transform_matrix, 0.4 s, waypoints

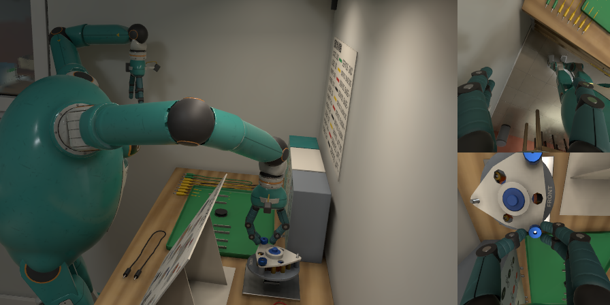R 454 -377 100, 0 0 -100, -91 41 0, 22, tips 0 -20 145, 12 19 147, -12 18 147. L 253 376 298, 0 0 -100, 0 -100 0, 126, tips 0 75 145, 12 -74 147, -12 -74 147. Base. Camera -51 -1385 691, 34 89 -31, 94 -34 7
right matrix: -0.415 -0.910 0.004 0.454 -0.910 0.415 0.001 -0.377 -0.003 -0.003 -1.000 0.100; gripper: 0.022; thumb: 0.000 -0.020 0.145; index: 0.012 0.019 0.147; middle: -0.012 0.018 0.147
left matrix: 1.000 0.000 0.003 0.253 0.000 -1.000 0.003 0.376 0.003 -0.003 -1.000 0.298; gripper: 0.126; thumb: 0.000 0.075 0.145; index: 0.012 -0.074 0.147; middle: -0.012 -0.074 0.147
base: 0.000 0.000 0.000

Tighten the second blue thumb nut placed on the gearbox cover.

right matrix: 0.501 -0.865 0.004 0.454 -0.865 -0.501 -0.004 -0.375 0.006 -0.001 -1.000 0.101; gripper: 0.023; thumb: 0.000 -0.021 0.145; middle: -0.012 0.020 0.146
left matrix: 1.000 0.000 0.002 0.253 0.000 -1.000 0.003 0.376 0.002 -0.003 -1.000 0.298
